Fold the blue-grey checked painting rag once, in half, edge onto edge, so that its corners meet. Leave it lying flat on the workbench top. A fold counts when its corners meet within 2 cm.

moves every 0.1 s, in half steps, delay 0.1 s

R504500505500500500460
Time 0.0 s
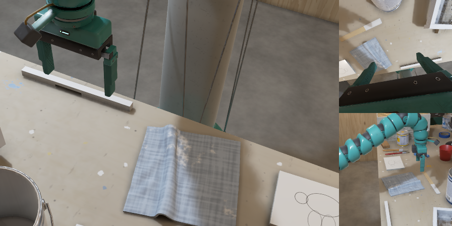C546 R470625384500600500408500539110e473564438

R505504503498500501460e490510501
R512518505497498499460e480528502
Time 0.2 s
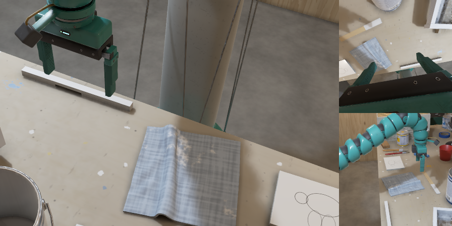C546 R470625384500600500408500539110e473564438

R518530509497496499500e477544507
R519534509497494497500e481550506
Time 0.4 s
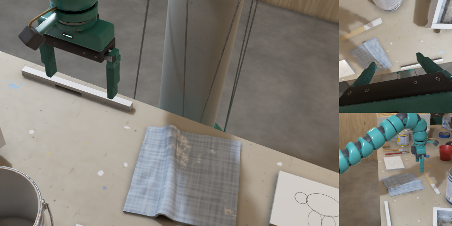C546 R471627384500600500407500538110e471567439

R521534508e492548502
R523532506497496497460e495544504
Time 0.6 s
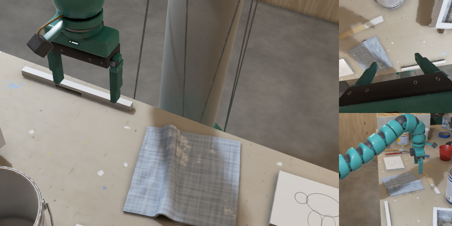C546 R473631385501600499407501536091e470572440

R532552509495492497460
R542572512494490495466
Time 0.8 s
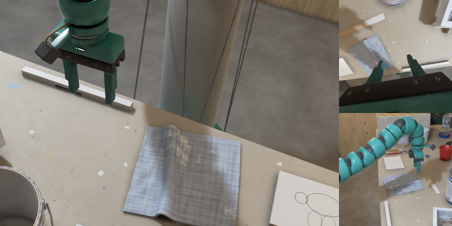C546 R475635385502600497406502534051e469577440

R550586514492488494500
R552590513492488494500
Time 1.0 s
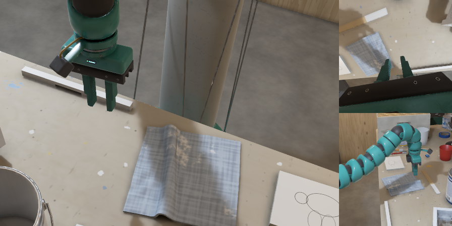C546 R480644387503600495405505530028e470587442

R551592516492488496500
R552592517492488496500
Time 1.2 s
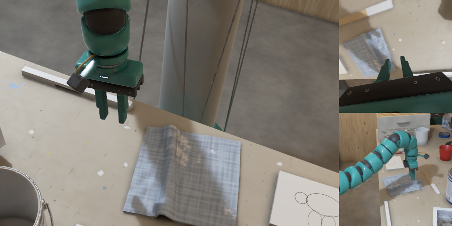C546 R485654388506600493404507526028e473598445

R552592519492488494500e472480532
R550590518492488494500
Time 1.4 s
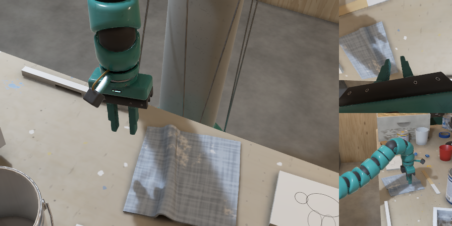C546 R491663389508599491403509521028e476607448

R529582525494494495500
R514560525497498497500
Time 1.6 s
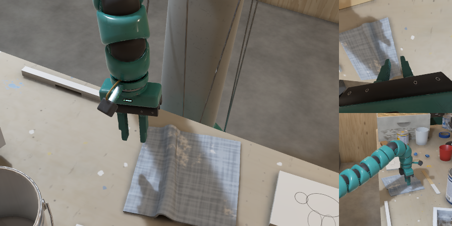C546 R495669390509599488402511517028e474603449

hold
R502494499
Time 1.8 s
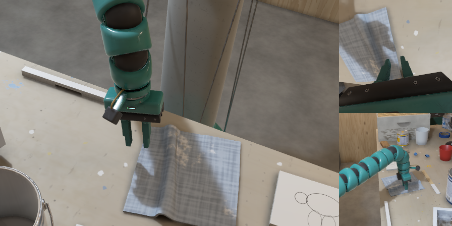C546 R496675392510599488402512516028e472603452

hold
R503498501
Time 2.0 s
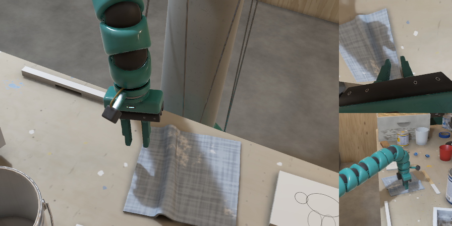C546 R496675392510599487402512516028e472603452

Re500480492
hold
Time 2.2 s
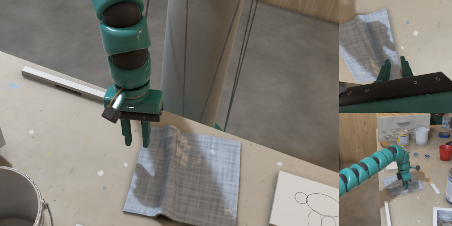C546 R496675392510599487402512516028e472603452

hold
R504534505e502526499
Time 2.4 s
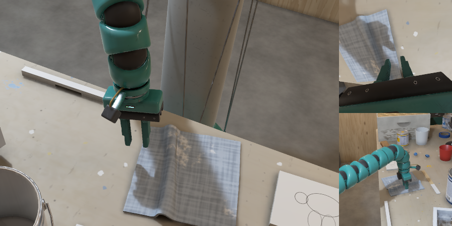C546 R496674392510599487402512516028e472600452

R501560504
R503554501
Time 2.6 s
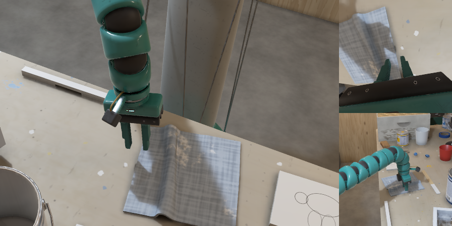C546 R496679392510599488402512516028e472602452

R502530499
R501520504
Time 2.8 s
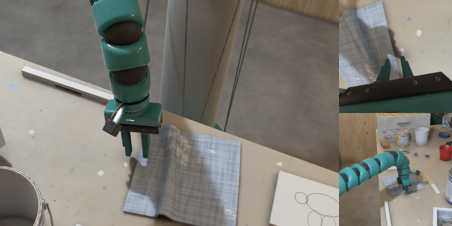C546 R496684392511599487402512516028e473606451

R501512504
hold
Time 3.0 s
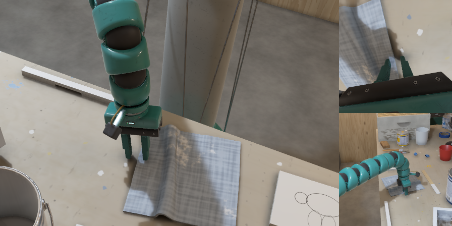C546 R496687392510599488402512516028e473607451

hold
R502500499500500500472
hold
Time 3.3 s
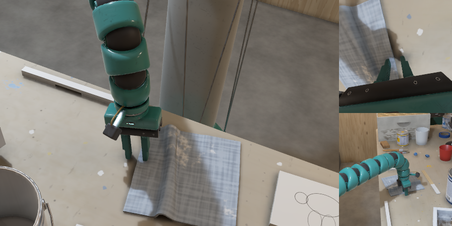C546 R496687392510599487402512516028e473607451

hold
hold
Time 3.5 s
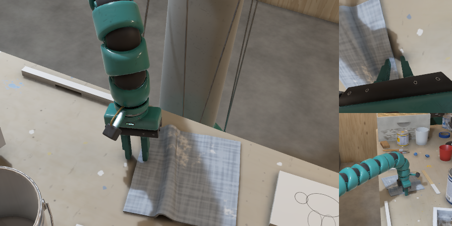C546 R496687392510599488402512516028e473607451

hold
hold
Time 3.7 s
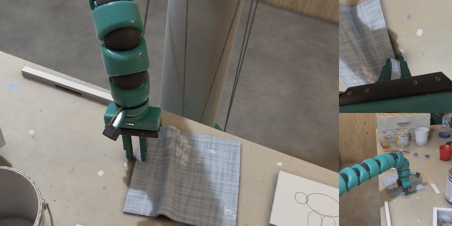C546 R496687392510599488402512516011e473607451

hold
hold
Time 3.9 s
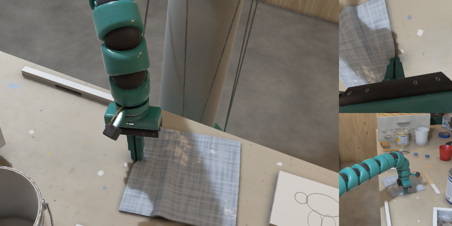C546 R496686392511599487402513516002e473607451

R497494503502500508500
R495486504502500514500
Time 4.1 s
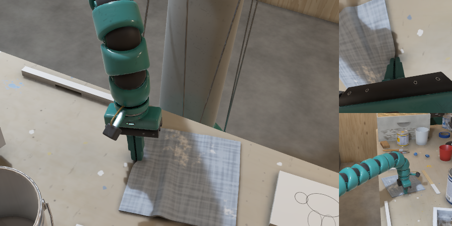C546 R496686392511599487402513516002e473607451

R505480503502500518500
R517476501505500522500
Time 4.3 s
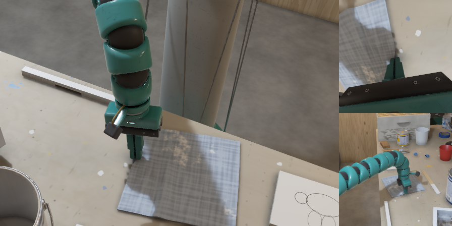C546 R495685392506599488402508516002e474605450

R530472497505500524500
R540470494504500526500
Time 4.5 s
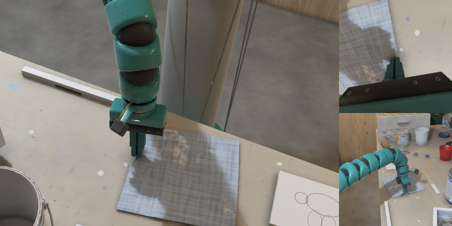C546 R497682392497599490401499516002e483600448

R548476491502502520500
R556484493502502512500
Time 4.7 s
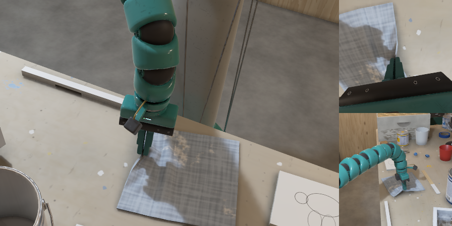C546 R500680391490599491402492516002e487599447

R563494493502500506500
R565500492
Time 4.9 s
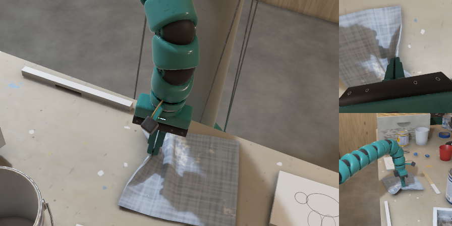C546 R506678390486599491402487517002e495598445

R546502494
hold
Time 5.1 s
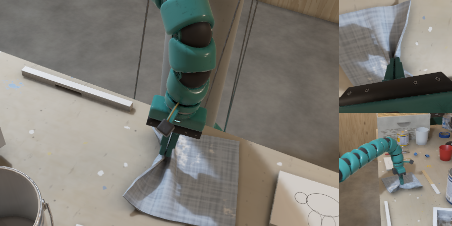C546 R513678389485599492402486517002e501599443

hold
hold
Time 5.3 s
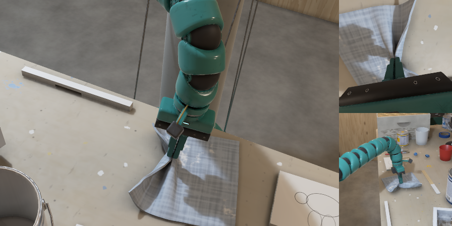C546 R515679389485598492402486517002e503600443

hold
hold
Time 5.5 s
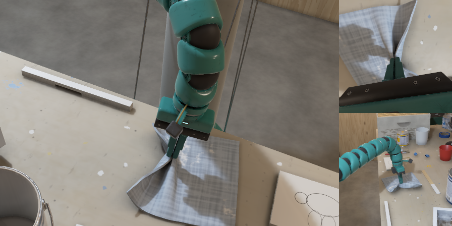C546 R515679389485599492402486516002e503599443

hold
R503496501
hold
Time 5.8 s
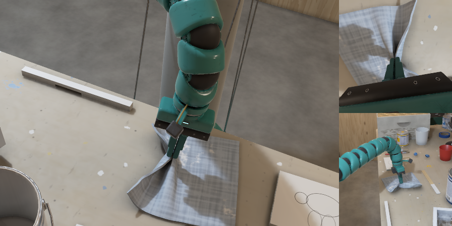C546 R515679389485599492402486516002e503599443

hold
hold
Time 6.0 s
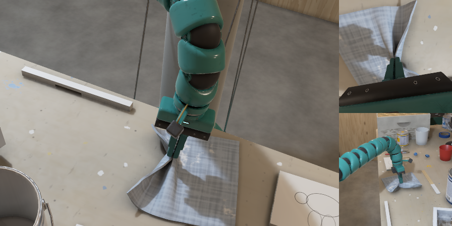C546 R515678389485599492402486516002e503599443

hold
hold
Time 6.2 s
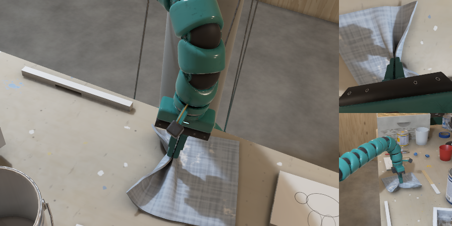C546 R515678389485599492402486516002e503599443

hold
hold
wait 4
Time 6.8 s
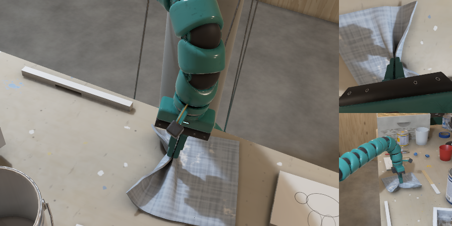C546 R515678389485599492402486516002e503599443

hold
hold
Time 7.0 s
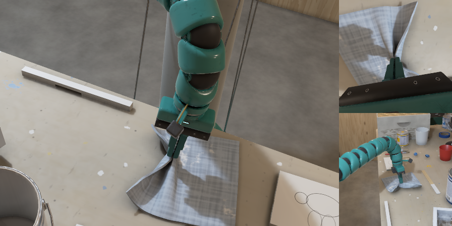C546 R515678389485599492402486516002e503599443

hold
hold
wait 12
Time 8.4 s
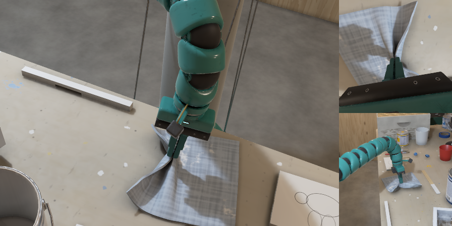C546 R515678389485599492402486516002e503599443

hold
hold
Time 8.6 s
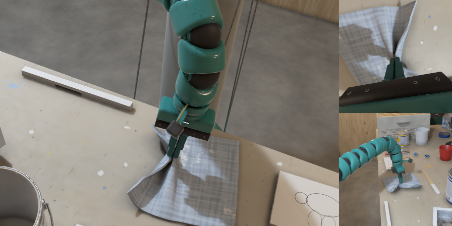C546 R515678389485599492402486516002e503599443

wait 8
R499498503
R473500506498500492500
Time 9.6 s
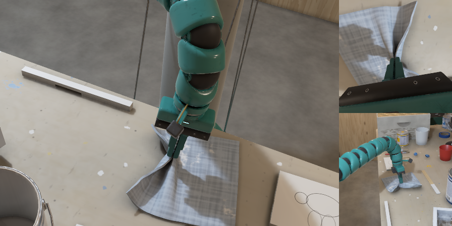C546 R515678389485599492402486516002e503599443

R445502511497500482500
R429510516497500476500
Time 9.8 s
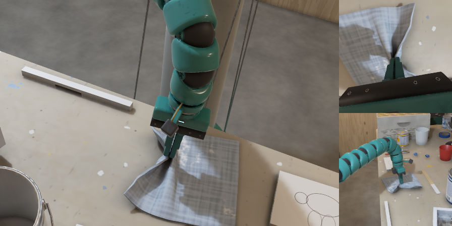C546 R511678389488599491402490517002e500599444

R434516516497500476500e397508526
R445520513497500478500
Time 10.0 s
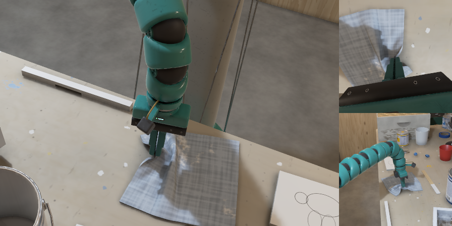C546 R503680391499599489401501516002e484600448

R457522509497500482500
R471520509498500486500
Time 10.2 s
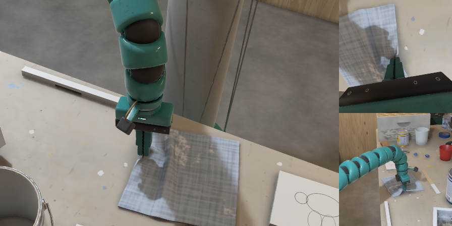C546 R498683392505599488402507516002e476602450

R483512505497500490526
R494506500498500494500
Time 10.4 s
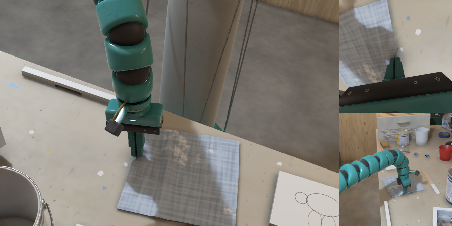C546 R496684392508599488402510516002e474603450

R500502500
R503498501
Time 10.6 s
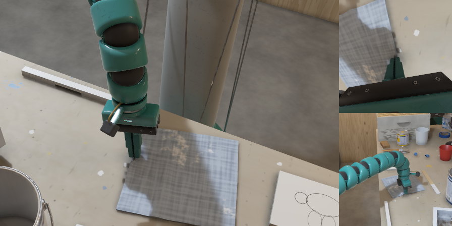C546 R495685392510599487402512516002e472605451

hold
hold
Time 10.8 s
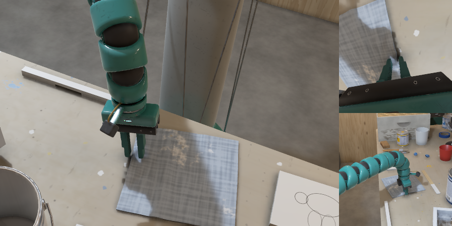C546 R495685392510599487402512516028e472605451

hold
R504490501
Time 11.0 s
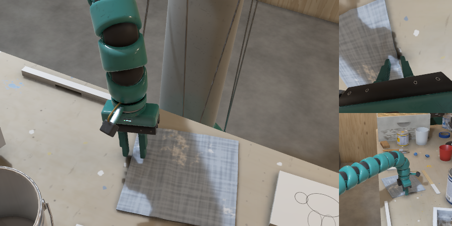C546 R495685392510599487402512516028e472605451

R506482500
R504474501
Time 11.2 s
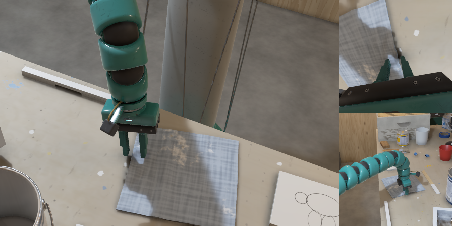C546 R495684392510599487402512516028e472604451

R503470503
R503478503
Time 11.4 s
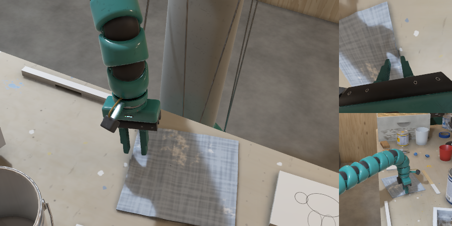C546 R495681392510599487402512516028e472603451

hold
hold
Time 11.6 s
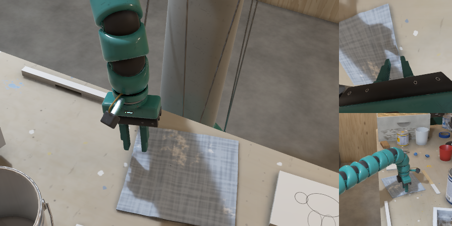C546 R495679392510599487402512516028e472602452

hold
hold
R490516503500498500500
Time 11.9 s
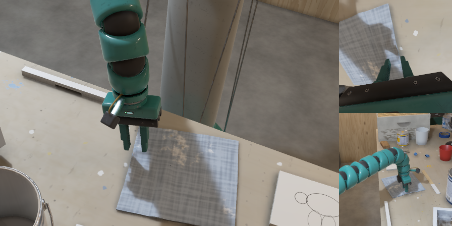C546 R495679392510599487402512516028e472602452

R480530502500496500500
R484534503
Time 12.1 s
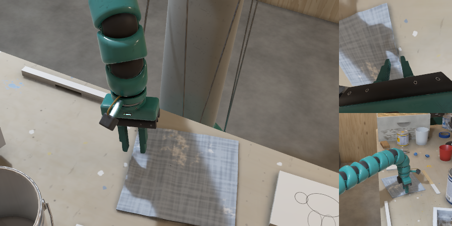C546 R494681392510599487402512515028e471603452

R497526503
R503516501
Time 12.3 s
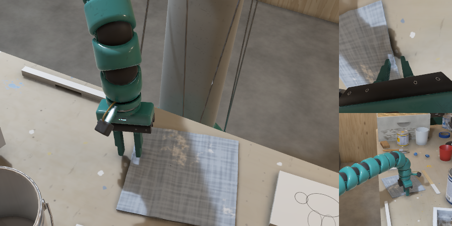C546 R492685393511599488402512514028e470604451

R502510499
hold
